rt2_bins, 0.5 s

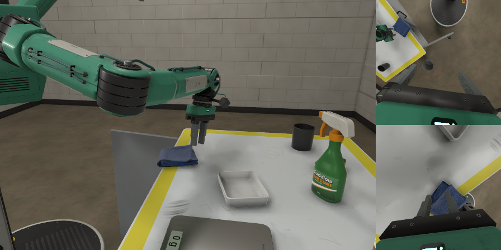R 518 -480 416, -19 -7 -98, -93 -32 20, 37. L 575 -62 900, 0 0 -100, 0 100 0, 110. Camera 1 -1155 763, 55 77 -32, 82 -58 0

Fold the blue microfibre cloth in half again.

0 130 136 127 136 109 196 145 128 128 128 128 128 128 0
